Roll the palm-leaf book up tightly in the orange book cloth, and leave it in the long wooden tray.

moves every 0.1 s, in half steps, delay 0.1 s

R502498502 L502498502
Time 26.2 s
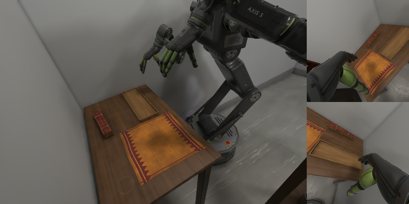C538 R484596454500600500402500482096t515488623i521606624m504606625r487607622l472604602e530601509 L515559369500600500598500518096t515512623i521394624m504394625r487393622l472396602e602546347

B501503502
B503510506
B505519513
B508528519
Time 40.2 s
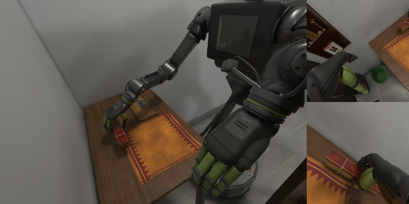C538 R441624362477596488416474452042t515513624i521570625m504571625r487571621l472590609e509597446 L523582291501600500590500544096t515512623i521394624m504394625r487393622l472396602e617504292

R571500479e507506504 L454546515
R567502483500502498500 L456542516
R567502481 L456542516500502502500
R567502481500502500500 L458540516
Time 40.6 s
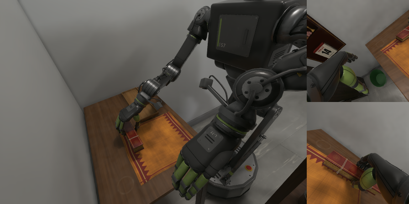C538 R456625358477597488415474454042t515513624i521570625m504571625r487571621l472590609e514601446 L513593294500600500590500543096t515512623i521394624m504394625r487393622l472396602e602505292

R565504480 L460538515
R558508483500502500500 L464536515500502500500
R547514487e518510489 L469532514
R538518491 L473526513
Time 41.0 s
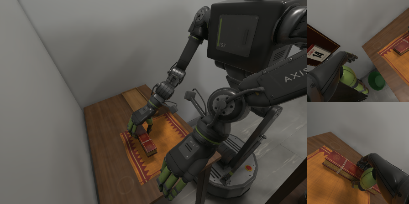C538 R469627353476596488415474455042t515513624i521570625m504571625r487571621l472590609e520605443 L504602296500600500591500541096t515512623i521394624m504394625r487393622l472396602e590510293

R530518494 L479520512
R521516496 L484516509
R515512499 L489512506
R508504500 L493506505
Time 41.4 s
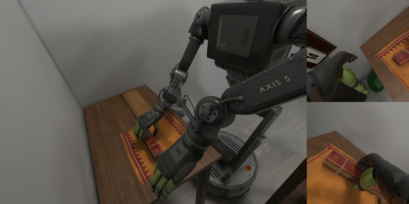C538 R475631351476596488415474455042t515513624i521570625m504571625r487571621l472590609e524607442 L499607298500600500591500541096t515512623i521394624m504394625r487393622l472396602e583513294

R504500501
hold
R502498502
hold
R500496502500502500500
hold
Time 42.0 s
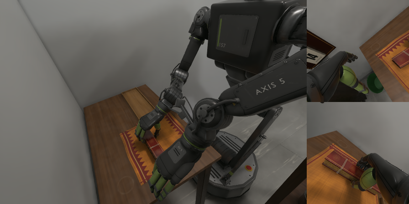C538 R476632351476596488415474455042t515513624i521570625m504571625r487571621l472590609e525607442 L499608298500600500591500541096t515512623i521394624m504394625r487393622l472396602e582514294

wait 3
L501496504
L503496505
hold
L502496502
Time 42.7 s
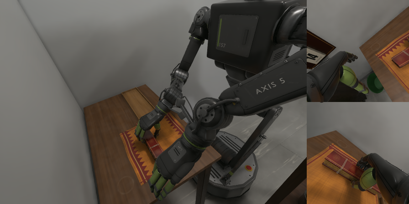C538 R476632351476596489414474456042t515513624i521570625m504571625r487571621l472590609e525607442 L499607299500600500591500541096t515512623i521394624m504394625r487393622l472396602e582514294

hold
hold
R501500504
R501504504500498500500
R502506502
